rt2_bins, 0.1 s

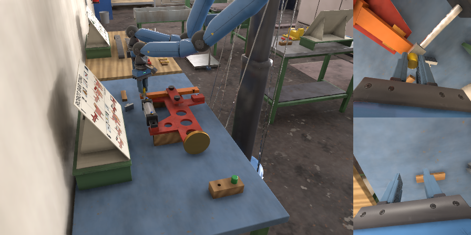R 474 -391 152, 0 0 -100, 14 99 0, 46. L 508 -156 123, 0 0 -100, 94 33 0, 22. Base. Camera 890 1099 765, -36 -77 -54, -91 42 0

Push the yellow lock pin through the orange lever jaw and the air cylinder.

0 128 128 128 128 128 128 130 128 128 128 128 128 128 254 128 128 128
